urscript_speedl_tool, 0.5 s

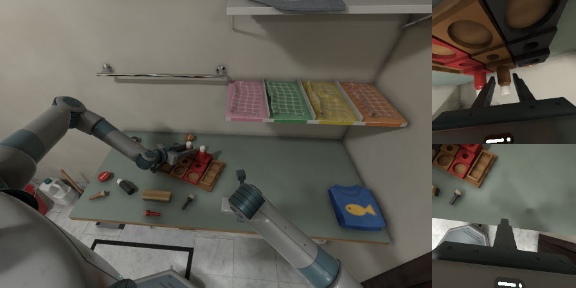R 71 687 343, 3 93 37, 99 0 -10, 0. L -166 752 725, 57 47 67, -76 0 65, 51. Base. Camera 834, -2 71 71, 100 3 0

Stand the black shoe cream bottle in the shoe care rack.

speedl(in_tool([0.000, 0.000, 0.000, 0.00, 0.00, 0.00]), a=5) # right
rq_move(255) # right
speedl(in_tool([-0.009, 0.013, -0.133, -0.04, 0.10, -0.12]), a=5) # left
rq_move(146) # left
set_base([0.000, 0.000, 0.000])
